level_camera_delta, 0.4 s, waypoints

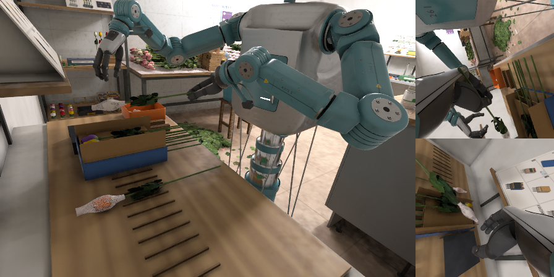R -312 161 771, -14 99 4, -28 0 -96, 41, tips 15 19 125, 21 75 126, 5 75 126. L -34 187 677, -84 54 7, -9 0 -100, 0, tips 15 -43 123, 22 -50 125, 4 -49 124. Base. Camera 1219, 3 43 90, 100 -7 0

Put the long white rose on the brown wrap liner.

R500500500500500500499t500501500i500499500m500499500 L507492513500523501500t501496499i499503499m500501500
